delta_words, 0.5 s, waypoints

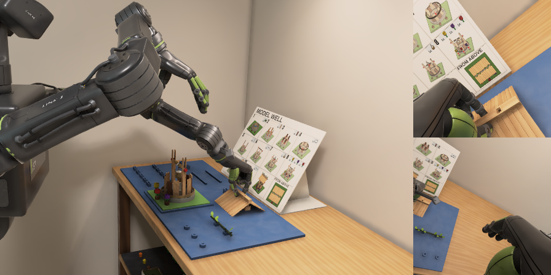R -60 209 1034, 0 100 0, 99 0 15, 96, tips 15 -12 123, 21 106 124, 4 106 125, -13 107 122, -28 104 102. L 132 543 1331, 5 100 2, -90 5 -43, 1, tips 15 -35 124, 16 -58 125, 6 -44 72, -10 -40 63, -21 -39 57. Base. Camera 601, 1 26 96, 100 -4 0

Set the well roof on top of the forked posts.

R right 0t500500500 L up 10 away 1 close 1t501492498i501507498m500500495r500500495l500500496 B500500500
